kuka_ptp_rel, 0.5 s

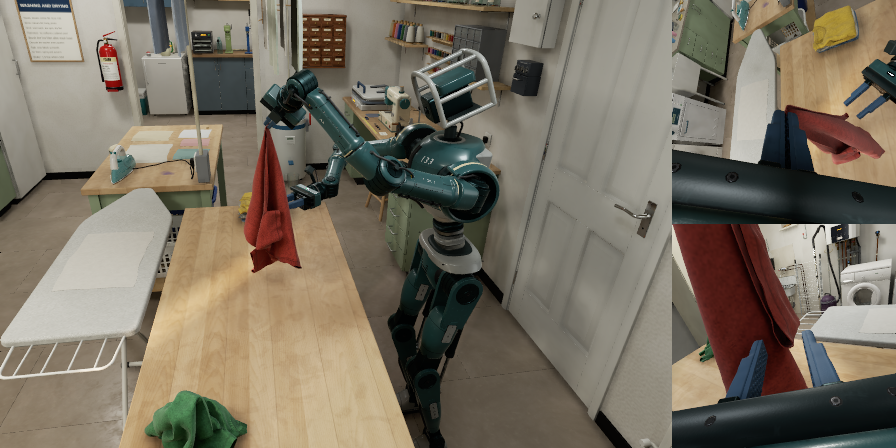R joints 73 42 -91 113 159 41 -83, 569 -32 1152, 85 53 -4, 53 -85 0, 38. L joints 107 17 -49 50 95 -88 -77, 605 63 1451, 37 -70 -62, -73 19 -65, 2. Torso joints 497. Base. Camera 662 1352 1790, -17 -87 -46, -98 18 2

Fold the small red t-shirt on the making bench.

R: PTP_REL {A1 0.23, A2 -3.85, A3 0.37, A4 -6.07, A5 -0.11, A6 -2.23, A7 0.63}
L: GRIP(0.0)
